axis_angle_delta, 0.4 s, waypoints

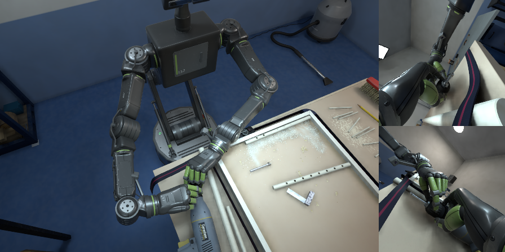R 626 -230 987, 11 63 -77, 12 76 64, 18, tips 15 24 124, 15 69 125, 6 45 63, -10 42 56, -21 40 51. L 597 -220 984, 58 -47 -67, 1 82 -57, 18, tips 7 -25 123, 17 -70 126, 6 -45 63, -10 -42 56, -22 -42 51. Camera 799 -320 1743, -48 21 -85, 41 91 -1

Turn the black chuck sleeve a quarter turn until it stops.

right position: 0.0 0.1 0.0; rotation: 0.98 -0.21 0.06 0.9; gripper: 0.5; thumb: 0.0 0.7 -0.1; index: 0.1 -0.8 -0.1; middle: 0.0 0.0 0.0; ring: -0.1 0.1 -0.1; little: 0.0 0.1 -0.1
left position: 0.0 -0.1 0.1; rotation: -0.98 0.15 -0.13 0.8; gripper: 0.4; thumb: 0.4 -0.7 -0.1; index: 0.0 0.7 -0.1; middle: 0.0 0.1 0.0; ring: 0.0 0.0 -0.1; little: 0.1 0.1 0.0
